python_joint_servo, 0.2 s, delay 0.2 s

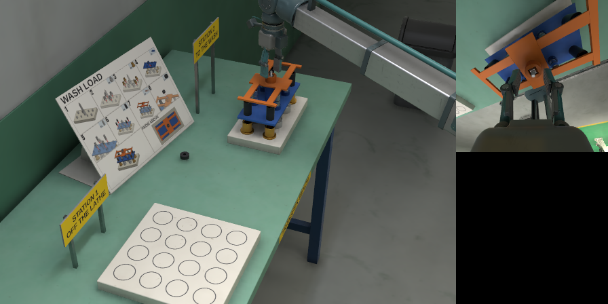R joints 30 98 225 225 0 -98 2, 834 -445 167, 1 0 -100, -52 -85 0, 43. Torso joints 653. Base. Camera 464 1264 1138, 23 -77 -59, -96 -28 0
arm.servo_j([0.517, 1.717, 0.225, 0.225, 0.001, -1.709, 0.030])
arm.gripper.move(0.043)
torso.move(0.653)
base.move(0.000, 0.000, 0.000)

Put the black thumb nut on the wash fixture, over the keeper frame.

arm.servo_j([0.433, 1.735, 0.234, 0.234, 0.001, -1.727, 0.012])
